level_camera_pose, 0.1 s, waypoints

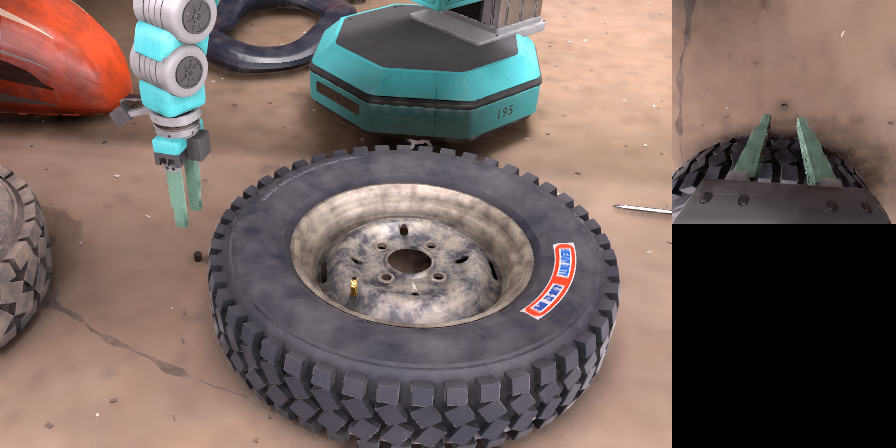R -217 621 934, 1 100 0, 29 0 96, 36. Camera 714, 0 57 82, 100 -1 0
R446655483501600500529500596036

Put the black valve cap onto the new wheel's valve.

R446663484501600500530500595024
